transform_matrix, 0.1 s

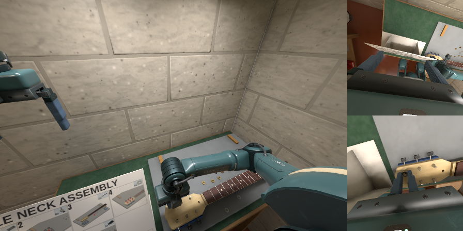R 299 -103 85, 0 1 -100, -1 -100 -1, 14. L 414 184 448, 0 0 -100, 0 -100 0, 110. Base. Head -22 32. Camera 112 -33 610, 79 -32 -53, -37 -93 0
right matrix: 1.000 -0.011 0.001 0.299 -0.011 -1.000 0.013 -0.103 0.001 -0.013 -1.000 0.085; gripper: 0.014
left matrix: 1.000 0.000 0.000 0.414 0.000 -1.000 0.000 0.184 0.000 0.000 -1.000 0.448; gripper: 0.110
base: 0.000 0.000 0.000
head: -0.383 0.560

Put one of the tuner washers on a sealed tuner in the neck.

right matrix: 1.000 -0.013 0.001 0.297 -0.013 -1.000 0.014 -0.103 0.001 -0.014 -1.000 0.083; gripper: 0.012
